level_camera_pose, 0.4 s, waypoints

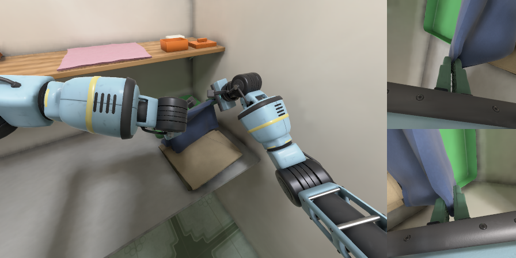R 72 326 543, -45 66 61, -39 -75 53, 9. L -110 321 393, -30 66 69, 38 75 -54, 4. Base. Head -3 42. Camera 1325, 0 67 74, 100 0 0
R518581386455566561461425553009 L472580348470566569538575446004 B500500500 E500500

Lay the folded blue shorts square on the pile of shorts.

R536607361451557566467418546005 L490606323466556575533582453000 E499500
